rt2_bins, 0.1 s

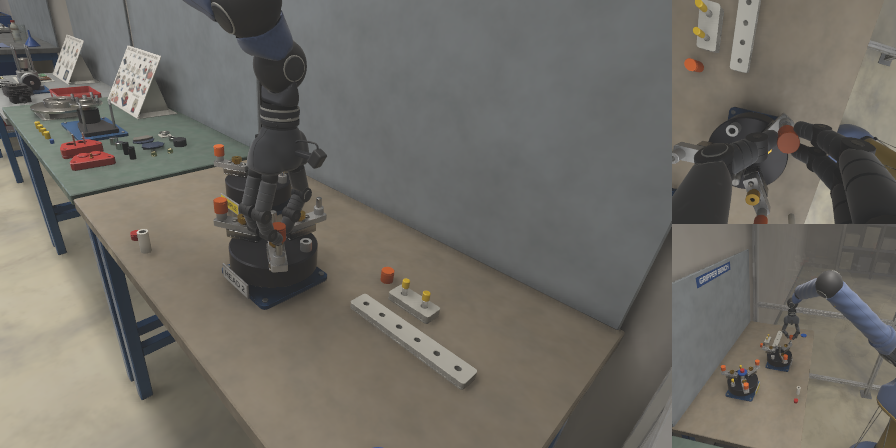R 403 -813 186, -3 1 -100, -89 46 3, 16, tips 0 -18 176, 15 22 178, -15 19 177. Base. Camera -199 -1002 540, 87 13 -48, 18 -98 5

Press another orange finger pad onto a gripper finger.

0 129 128 125 128 128 128 254 128 128 128 128 128 128 128 128 128 128 128 128
